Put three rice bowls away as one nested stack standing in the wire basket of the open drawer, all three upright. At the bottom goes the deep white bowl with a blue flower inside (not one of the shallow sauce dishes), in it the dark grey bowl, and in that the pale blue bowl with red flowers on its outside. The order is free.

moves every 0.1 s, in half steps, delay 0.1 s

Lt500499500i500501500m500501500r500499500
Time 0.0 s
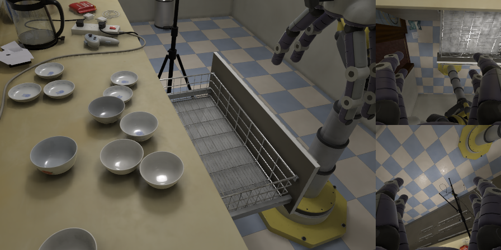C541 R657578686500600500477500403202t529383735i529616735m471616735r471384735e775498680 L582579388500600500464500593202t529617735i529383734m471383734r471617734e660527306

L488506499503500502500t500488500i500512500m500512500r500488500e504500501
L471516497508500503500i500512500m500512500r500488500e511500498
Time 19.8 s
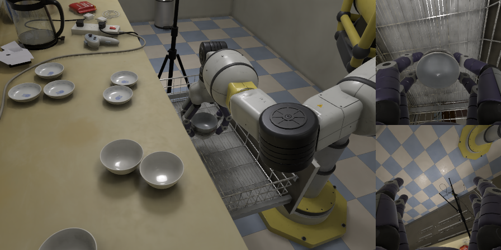C541 R657578686500600500477500403202t529383735i529616735m471616735r471384735e775498680 L533699477501600499598499519085t530555734i529444734m471443734r471555734e565604364

L498536499
L499528497
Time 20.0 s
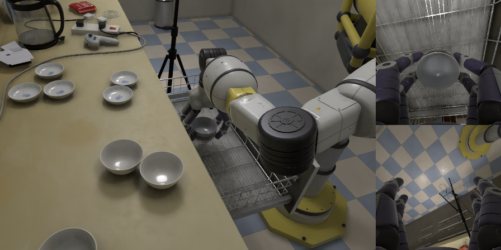C541 R657578686500600500477500403202t529383735i529616735m471616735r471384735e775498680 L533704477501600500598499519085t530555734i529444734m471443734r471555734e565606365

hold
L500500500
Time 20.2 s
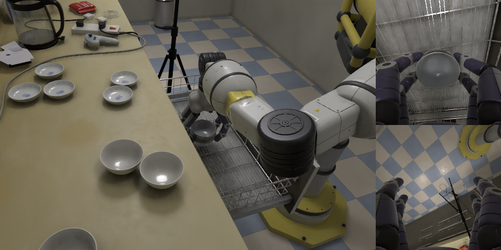C541 R657578686500600500477500403202t529383735i529616735m471616735r471384735e775498680 L533707477500600500598500519085t530555734i529444734m471443734r471555734e566607364

L502496501
hold
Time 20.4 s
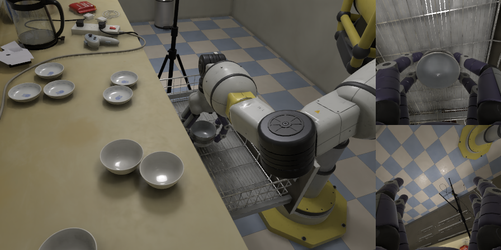C541 R657578686500600500477500403202t529383735i529616735m471616735r471384735e775498680 L533707477500600500598500519085t530555734i529444734m471443734r471555734e566607364

L500498500
hold
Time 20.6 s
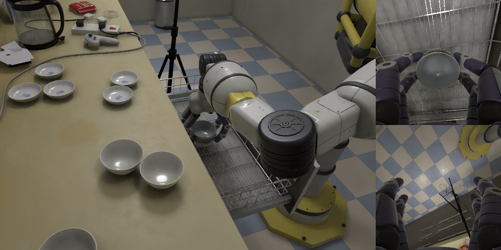C541 R657578686500600500477500403202t529383735i529616735m471616735r471384735e775498680 L533707477500600500598500519085t530555734i529444734m471443734r471555734e566607364

hold
L498498499
hold
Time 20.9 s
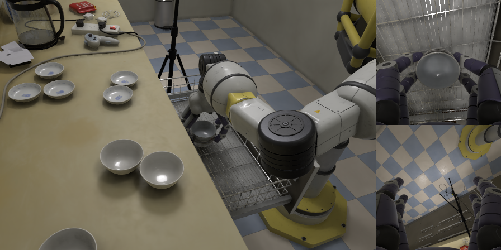C541 R657578686500600500477500403202t529383735i529616735m471616735r471384735e775498680 L533707477500600500598500519085t530555734i529444734m471443734r471555734e566607364

L500498500
hold
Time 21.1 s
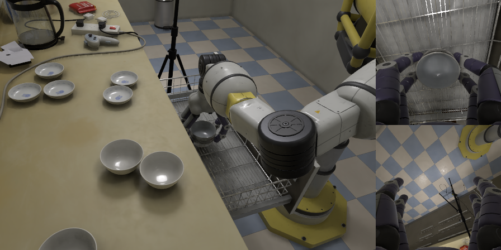C541 R657578686500600500477500403202t529383735i529616735m471616735r471384735e775498680 L533707477500600500598500519085t530555734i529444734m471443734r471555734e566607364

hold
L500500500t500493499i500511499m500511499r500489499
Lt500499500i500501500m500501500r500499500
Lt500502500i500498500m500498500r500502500
Lt500504500i500496500m500496500r500504500
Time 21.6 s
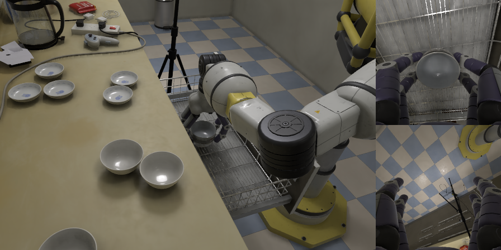C541 R657578686500600500477500403202t529383735i529616735m471616735r471384735e775498680 L533707477500600500598500519088t530556734i529442734m471441735r471557734e566607364

Lt500511500i500490500m500490500r500510500
Lt500516500i500485500m500485500r500515500
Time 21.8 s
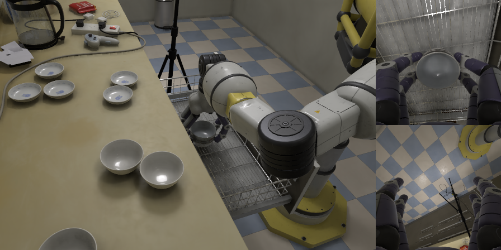C541 R657578686500600500477500403202t529383735i529616735m471616735r471384735e775498680 L533707477500600500598500519096t530561734i529439734m471437735r471561734e566607364

Lt500511500i500490500m500491500r500511500
Lt500504500i500496500m500497500r500505500
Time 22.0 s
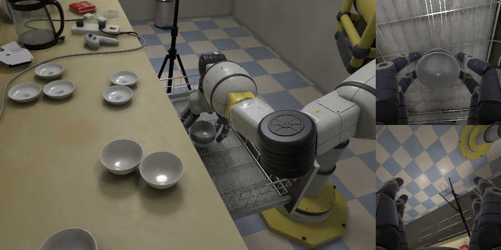C541 R657578686500600500477500403202t529383735i529616735m471616735r471384735e775498680 L533707477500600500598500519116t530571734i529429735m471428735r471570735e566607364

hold
Li500501500m500502500
L500492500t500502500i500498500m500499500r500502500
L500478500
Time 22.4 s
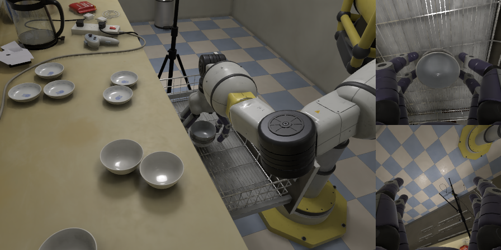C541 R657578686500600500477500403202t529383735i529616735m471616735r471384735e775498680 L533707477500600500598500519116t530571734i529429735m471429735r471571735e566607364

L500458500
L500442500
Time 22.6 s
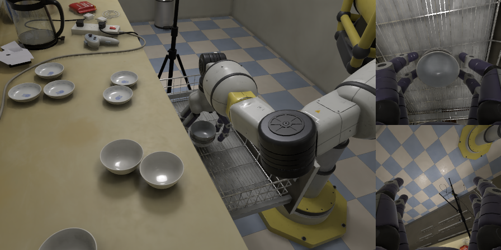C541 R657578686500600500477500403202t529383735i529616735m471616735r471384735e775498680 L533704477500600500598500519119t530573734i529428735m471428735r471572735e566605364

L500428500
L500418500
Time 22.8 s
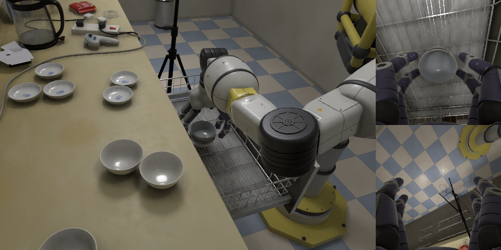C541 R657578686500600500477500403202t529383735i529616735m471616735r471384735e775498680 L533698477499600500598501519120t530573734i529427735m471428735r471572735e565602363

L500406500e490452500
L497398501
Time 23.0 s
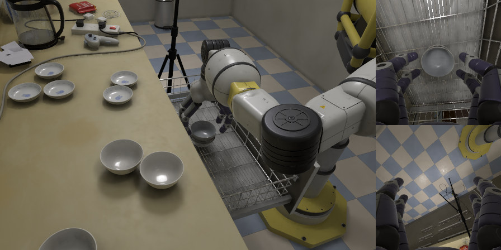C541 R657578686500600500477500403202t529383735i529616735m471616735r471384735e775498680 L533689477499600501598501519120t530573734i529427735m471428735r471572735e565597362

L497394501
L500392500
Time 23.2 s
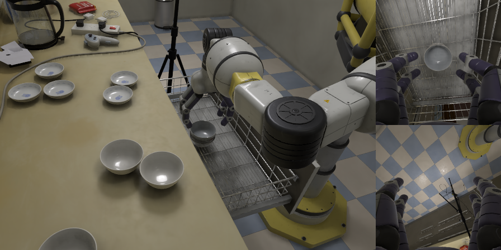C541 R657578686500600500477500403202t529383735i529616735m471616735r471384735e775498680 L533678477499600501598501519120t530573734i529427735m471428735r471572735e564592362

L500400500
L500412500
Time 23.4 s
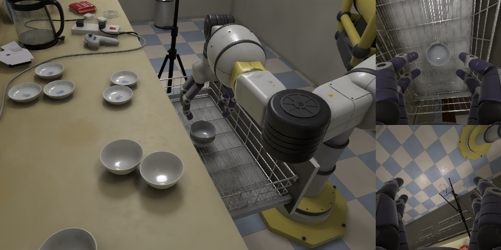C541 R657578686500600500477500403202t529383735i529616735m471616735r471384735e774498680 L533666477499600501598501519120t530573734i529427735m471428735r471572734e563588362

L499432502
L499452502
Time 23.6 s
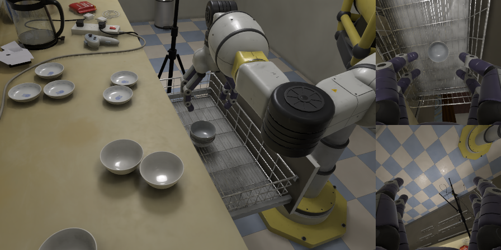C541 R657578686500600500477500403202t529383735i529616735m471616735r471384735e774498680 L533658477499600501598501519120t530573734i529427735m471428735r471572734e563585362

L500470500
hold
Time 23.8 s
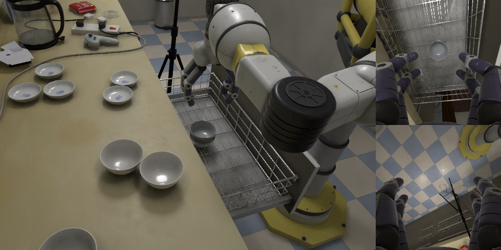C541 R657578686500600500477500403202t529383735i529616735m471616735r471384735e775498680 L533653477499600501598500519120t530573734i529427735m471428735r471572734e562583363

L500498500
hold
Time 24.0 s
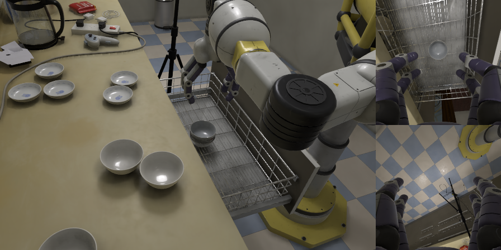C541 R657578686500600500477500403202t529383735i529616735m471616735r471384735e775498680 L533652477500600500598500519120t530573734i529427735m471428735r471572734e562583363

hold
hold
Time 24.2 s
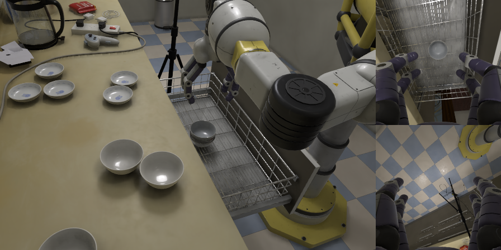C541 R657578686500600500477500403202t529383735i529616735m471616735r471384735e775498680 L533652477500600500598500519120t530573734i529427735m471428735r471572734e562583363

hold
hold
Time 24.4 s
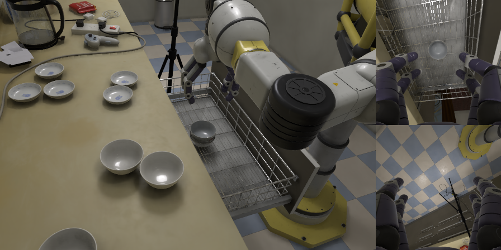C541 R657578686500600500477500403202t529383735i529616735m471616735r471384735e775498680 L533652477500600500598500519120t530573734i529427735m471428735r471572734e562583363

hold
hold
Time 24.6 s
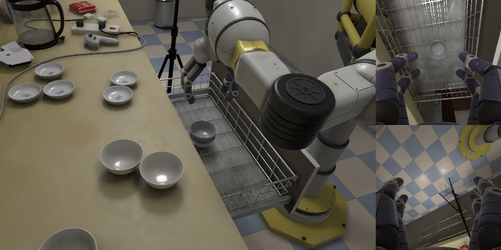C541 R657578686500600500477500403202t529383735i529616735m471616735r471384735e775498680 L533652477500600500598500519120t530573734i529427735m471428735r471572734e562583363

hold
hold
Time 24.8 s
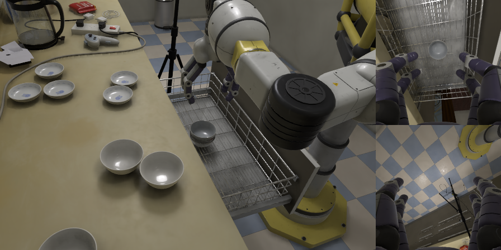C541 R657578686500600500477500403202t529383735i529616735m471616735r471384735e775498680 L533652477500600500598500519120t530573734i529427735m471428735r471572734e562583363

hold
hold
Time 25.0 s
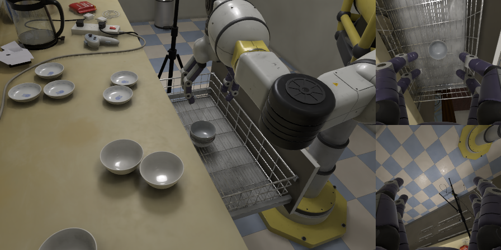C541 R657578686500600500477500403202t529383735i529616735m471616735r471384735e775498680 L533652477500600500598500519120t530573734i529427735m471428735r471572734e562583363

done
